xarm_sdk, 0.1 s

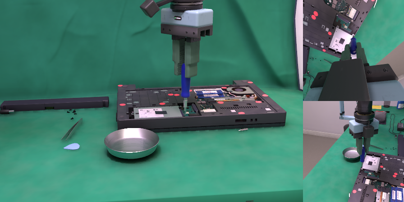R 476 112 137, 0 0 -100, 64 -77 0, 19. Camera 350 -612 337, 7 94 -34, 100 -8 -2
arm.set_servo_cartesian([475.7, 112.5, 136.8, 179.9, -0.1, 40.0])
arm.set_gripper_position(169)

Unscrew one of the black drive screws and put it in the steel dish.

arm.set_servo_cartesian([475.3, 111.8, 136.7, 179.9, -0.1, 8.5])
arm.set_gripper_position(87)
